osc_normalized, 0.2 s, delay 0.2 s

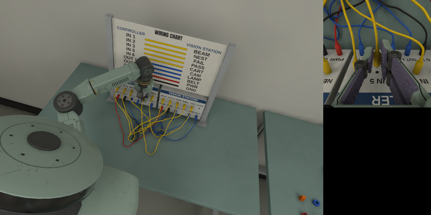R 789 -34 135, 12 0 -99, 0 100 0, 12. Base. Camera -32 -233 1041, 66 8 -75, 24 -96 12

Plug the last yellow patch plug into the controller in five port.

[0.048, 0.007, 0.002, 0.000, 0.000, 0.000, 0.99, 0.000, 0.000, 0.000]
